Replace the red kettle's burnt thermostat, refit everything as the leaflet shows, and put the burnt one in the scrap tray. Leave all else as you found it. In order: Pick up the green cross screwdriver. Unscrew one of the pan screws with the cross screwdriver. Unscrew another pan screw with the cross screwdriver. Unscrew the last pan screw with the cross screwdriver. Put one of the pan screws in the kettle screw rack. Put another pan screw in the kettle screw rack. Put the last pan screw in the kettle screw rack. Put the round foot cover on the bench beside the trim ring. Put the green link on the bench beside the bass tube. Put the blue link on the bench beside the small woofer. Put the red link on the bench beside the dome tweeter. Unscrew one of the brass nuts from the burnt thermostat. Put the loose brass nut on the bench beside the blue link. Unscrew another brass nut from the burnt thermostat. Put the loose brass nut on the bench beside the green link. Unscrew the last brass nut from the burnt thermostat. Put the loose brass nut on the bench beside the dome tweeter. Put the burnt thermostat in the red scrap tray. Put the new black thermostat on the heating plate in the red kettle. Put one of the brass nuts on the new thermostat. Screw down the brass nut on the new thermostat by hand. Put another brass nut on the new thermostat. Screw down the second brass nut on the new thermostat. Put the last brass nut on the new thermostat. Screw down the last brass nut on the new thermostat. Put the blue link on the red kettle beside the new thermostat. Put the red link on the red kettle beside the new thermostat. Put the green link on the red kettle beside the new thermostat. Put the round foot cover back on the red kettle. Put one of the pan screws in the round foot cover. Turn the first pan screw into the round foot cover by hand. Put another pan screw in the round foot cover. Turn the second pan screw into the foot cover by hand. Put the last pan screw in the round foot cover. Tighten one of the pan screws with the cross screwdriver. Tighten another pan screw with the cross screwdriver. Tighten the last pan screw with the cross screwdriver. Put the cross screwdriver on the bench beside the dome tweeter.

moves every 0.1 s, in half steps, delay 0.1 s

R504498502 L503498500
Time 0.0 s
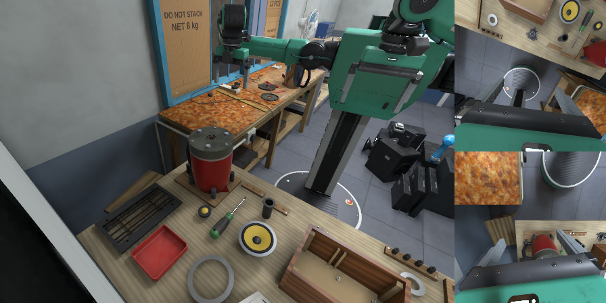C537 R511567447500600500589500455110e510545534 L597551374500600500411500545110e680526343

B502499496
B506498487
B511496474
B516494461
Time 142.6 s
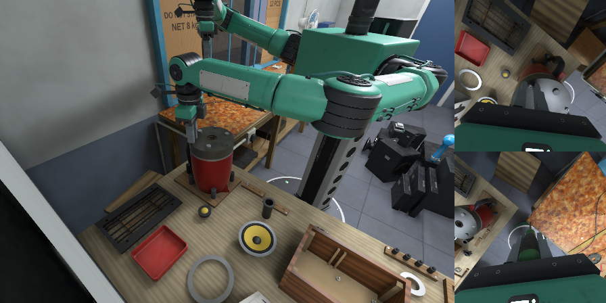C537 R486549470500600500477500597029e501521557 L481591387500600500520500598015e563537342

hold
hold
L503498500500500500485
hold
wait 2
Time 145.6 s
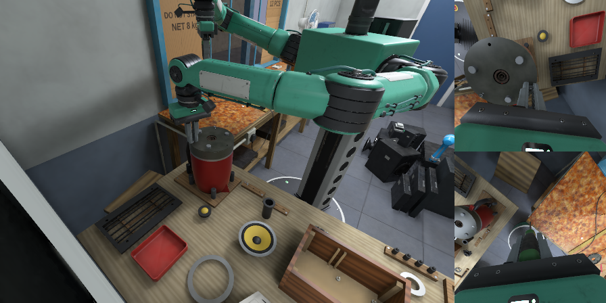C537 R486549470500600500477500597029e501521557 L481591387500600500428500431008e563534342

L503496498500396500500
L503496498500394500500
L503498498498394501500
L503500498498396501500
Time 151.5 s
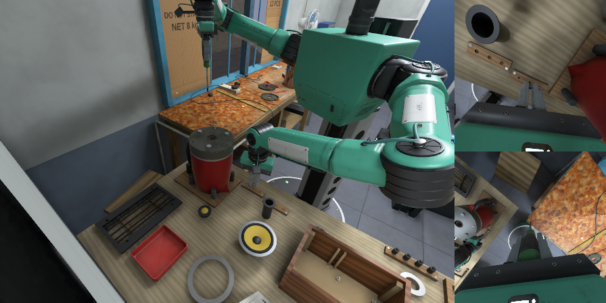C537 R486549470500600500477500597029e501521557 L535639386500600500407500536008e589553316

L506508501
L506508501
L503508500
L503508500
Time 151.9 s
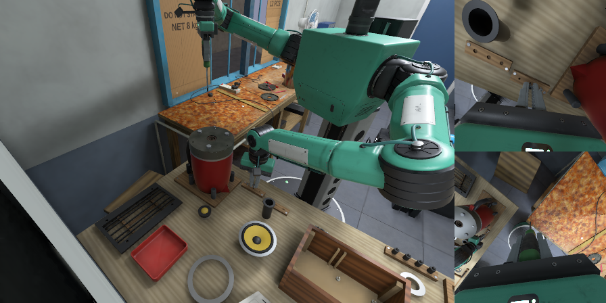C537 R486549470500600500477500597029e501521557 L536641386500600500407500536008e589555317

L504508502
L504508502
L504508499498502501500
L503506498
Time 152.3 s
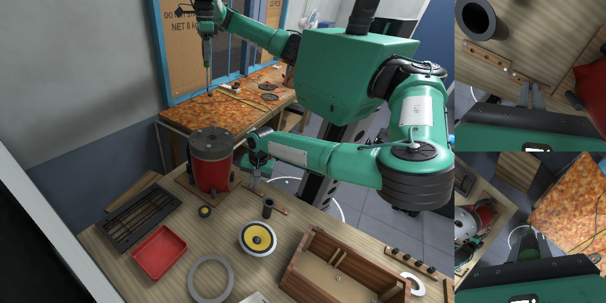C537 R486549470500600500477500597029e501521557 L536643386500600500407500536008e589556317

L503498500500500500500
L503494500
hold
hold
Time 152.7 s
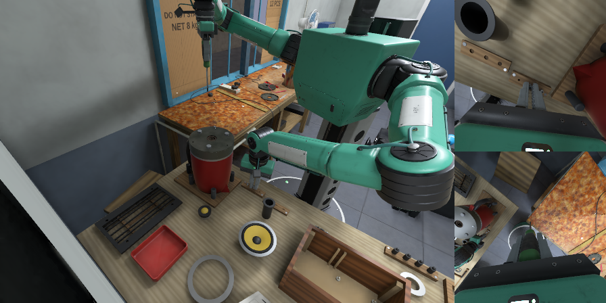C537 R486549470500600500477500597029e501521557 L536642387500600500407500536008e589556317

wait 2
L503498500500500500514
L504498499500500500507
hold
L502500499
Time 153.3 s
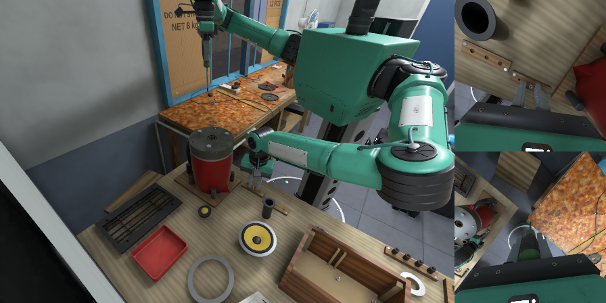C537 R486549470500600500477500597029e501521557 L536642386500600500407500536015e589556317

hold
hold
hold
hold
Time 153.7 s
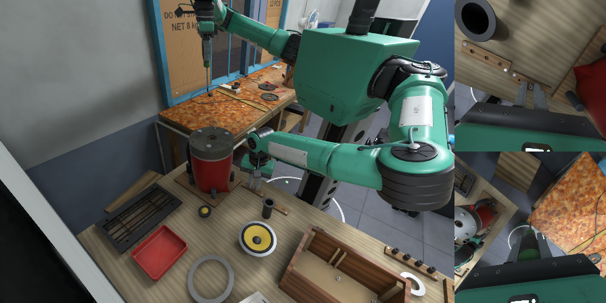C537 R486549470500600500477500597029e501521557 L536643386500600500407500536015e589556317

hold
hold
L502480499
L502458499
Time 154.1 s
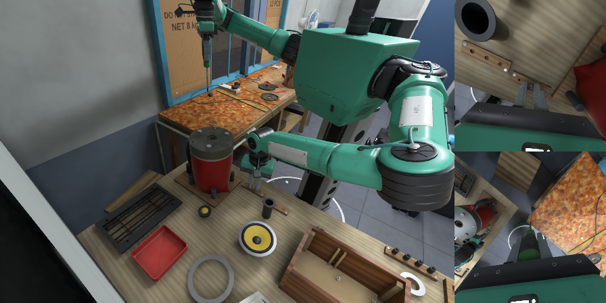C537 R486549470500600500477500597029e501521557 L536642386500600500407500536015e589555316

L502436499
L500420500500504500500
L498404501500520500500
L498394501500538500500
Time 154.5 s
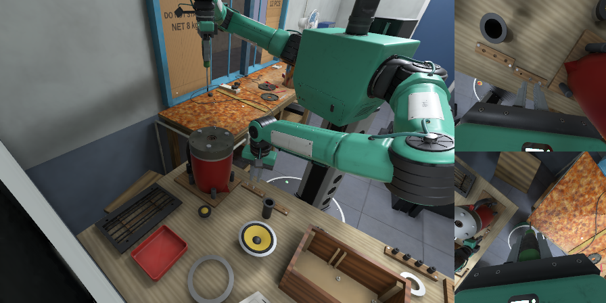C537 R486549470500600500477500597029e501521557 L536627386500600500408500540015e591546315

L501392502500548500500e506438501
L503392500500550500500e507438502
L502394503500550500500
L499398506500548500500
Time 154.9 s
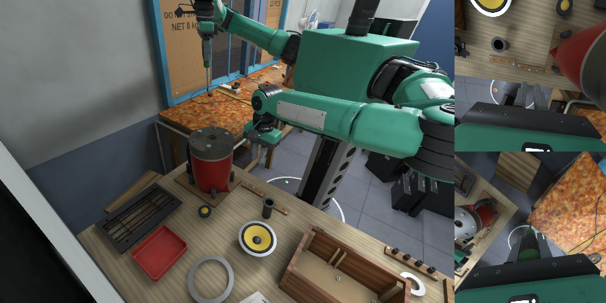C537 R486549470500600500477500597029e501521557 L535603387499600500428499569015e593533314

L483410514499548498500
L459424525499550498500
L433454538500550500500
L417482546500548500500e427496556
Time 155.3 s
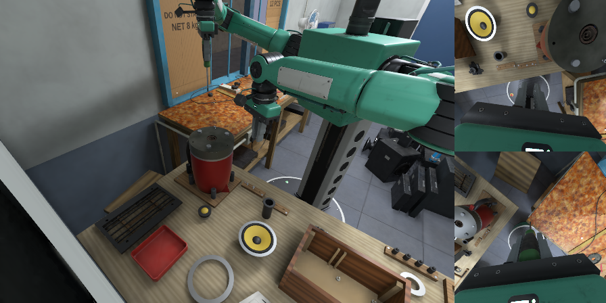C537 R486549470500600501477499597029e501521557 L529585391500600500459500591015e586526320

L413496551500548500500e423500564
L414496553500548500500
L419498549500550503500
L424502543500550503500
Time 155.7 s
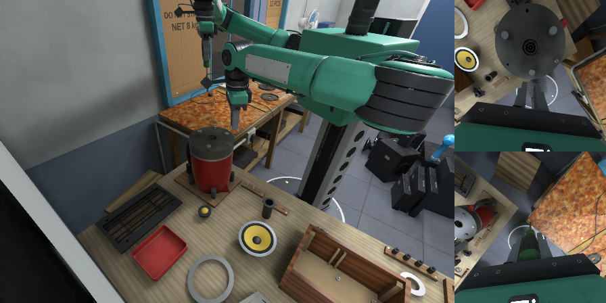C537 R485550470500600500477500597029e501521557 L510584402501600500495500600015e570527335

L443506531501548502500
L462510520501548502500
L482516509500548503500
L497518502498546501500
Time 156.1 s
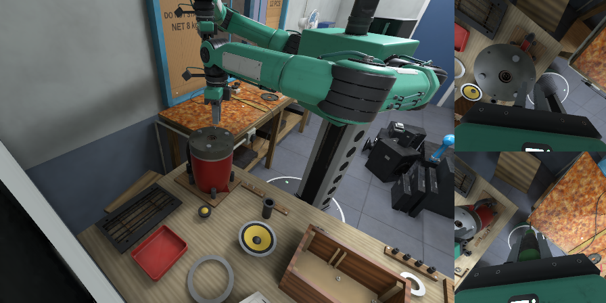C537 R485550470500600500477500597029e501521557 L498586409500600500532499595015e564531342

L503512498498528501500
hold
hold
hold
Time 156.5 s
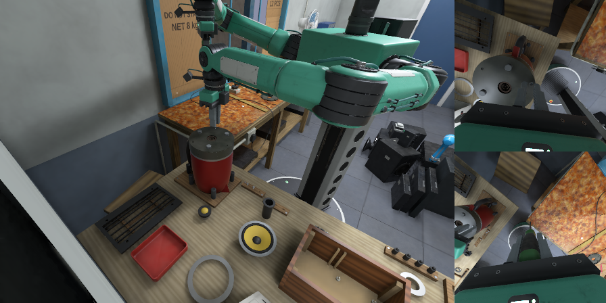C537 R486549470500600500477500597029e501521557 L498588409500600500548500588015e563532342

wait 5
L502506499
L500512500
L501512502
L504510502
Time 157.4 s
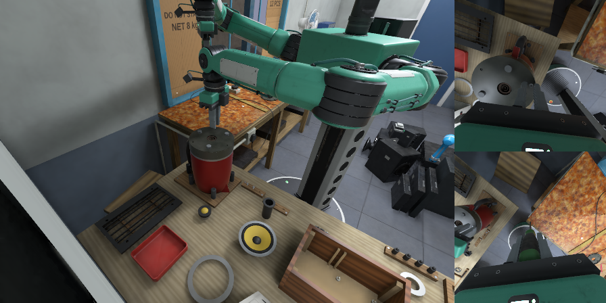C537 R486549470500600500477500597029e501521557 L497590409500600500547500588015e563533343

hold
hold
L503498498501500502485
hold
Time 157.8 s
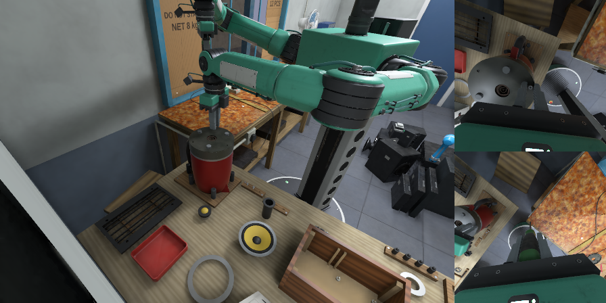C537 R486549470500600500477500597029e501521557 L498591409500600500547500588015e563533342

hold
L502498499
hold
hold
L503498498500456500500
